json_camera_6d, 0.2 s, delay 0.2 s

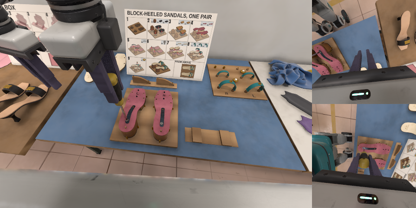R -103 -30 304, 1 58 82, 12 -81 57, 32. L -343 -67 400, 0 57 82, -95 -25 17, 19. Head 3 55. Camera 469, 0 -58 -82
{"right": {"position": [-0.103, -0.030, 0.304], "rotation": [-0.993, -0.092, 0.076, 0.119, -0.812, 0.571], "gripper": 0.032}, "left": {"position": [-0.343, -0.067, 0.400], "rotation": [-0.307, 0.779, -0.547, -0.952, -0.254, 0.173], "gripper": 0.019}, "head": [0.048, 0.958]}

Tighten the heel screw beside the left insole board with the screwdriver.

{"right": {"position": [-0.103, -0.030, 0.304], "rotation": [-0.817, 0.476, -0.326, -0.577, -0.667, 0.471], "gripper": 0.000}, "left": {"position": [-0.343, -0.067, 0.400], "rotation": [-0.307, 0.778, -0.547, -0.952, -0.254, 0.173], "gripper": 0.019}, "head": [0.048, 0.958]}
